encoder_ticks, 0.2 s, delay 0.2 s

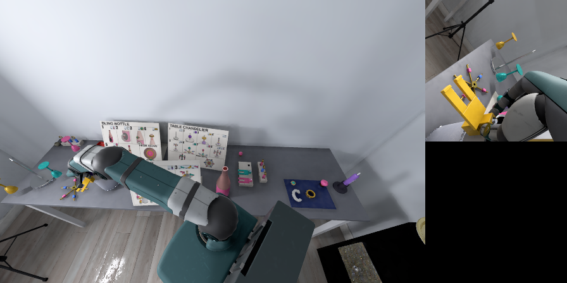R joints -16 71 56 12 -24, 794 210 219, 17 -21 -96, 82 58 2, 4, tips 16 34 124, 16 61 125, 7 45 63. Torso joints 804. Base. Head -52 49. Camera -11 112 993, 41 -52 -75, -78 -62 0
1866,2852,2690,2184,1772,4,16,34,124,16,61,125,7,45,63,804,0,0,2048,1461,2602

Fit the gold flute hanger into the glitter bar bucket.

1866,2859,2686,2180,1772,0,18,51,118,19,44,119,7,45,62,804,0,0,2048,1462,2602
